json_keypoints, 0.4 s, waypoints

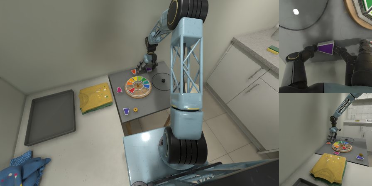R 787 -96 28, 0 0 -100, 6 100 0, 47, tips 0 -37 176, 30 111 168, 0 34 178, -30 111 168. Camera 10 186 824, 55 -13 -83, -23 -97 0
{"arm": {"points": [786.8, -95.4, 148.4, 784.7, -129.2, 28.4, 788.8, -62.2, 28.3], "thumb": [0.0, -36.8, 175.9], "index": [30.3, 110.6, 168.2], "middle": [0.0, 33.5, 178.1], "ring": [-30.3, 110.5, 168.4]}}

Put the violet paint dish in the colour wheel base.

{"arm": {"points": [785.8, -96.0, 170.9, 784.6, -121.5, 50.8, 787.4, -69.2, 51.1], "thumb": [0.0, -29.2, 174.4], "index": [30.3, 100.2, 173.8], "middle": [0.0, 20.7, 175.1], "ring": [-30.3, 100.3, 173.8]}}
